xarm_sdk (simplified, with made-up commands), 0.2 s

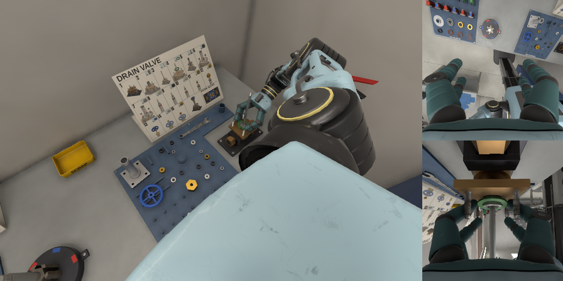R 283 -507 106, 17 80 -58, -98 21 0, 46, tips 19 -31 131, 19 31 131, -19 30 131, -19 -27 130. L 394 239 641, 0 0 -100, 0 -100 0, 100, tips 19 58 131, 19 -58 131, -19 -58 131, -19 58 131. Base. Head -52 58. Camera 95 -56 727, 32 -42 -85, -79 -61 0
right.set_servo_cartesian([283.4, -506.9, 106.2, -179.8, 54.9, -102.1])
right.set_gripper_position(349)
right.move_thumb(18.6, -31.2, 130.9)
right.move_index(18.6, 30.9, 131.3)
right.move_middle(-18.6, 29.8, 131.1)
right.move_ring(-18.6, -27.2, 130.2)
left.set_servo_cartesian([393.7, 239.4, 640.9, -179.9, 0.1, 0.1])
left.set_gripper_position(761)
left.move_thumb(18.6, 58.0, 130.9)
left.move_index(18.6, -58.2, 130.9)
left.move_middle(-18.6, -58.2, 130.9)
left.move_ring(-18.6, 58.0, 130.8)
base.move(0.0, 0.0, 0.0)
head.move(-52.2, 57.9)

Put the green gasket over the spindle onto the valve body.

right.set_servo_cartesian([283.2, -506.4, 107.2, -179.9, 54.8, -102.1])
right.set_gripper_position(237)
right.move_thumb(18.6, -29.2, 130.9)
right.move_index(18.6, 27.9, 131.3)
right.move_middle(-18.6, 29.5, 131.1)
right.move_ring(-18.6, -27.6, 130.2)
left.set_servo_cartesian([393.8, 239.4, 640.9, -180.0, 0.1, 0.0])
left.set_gripper_position(758)
left.move_thumb(18.6, 58.2, 130.8)
left.move_index(18.6, -57.8, 130.8)
left.move_middle(-18.6, -57.8, 130.8)
left.move_ring(-18.6, 57.6, 130.7)
base.move(-0.1, 0.0, 0.0)
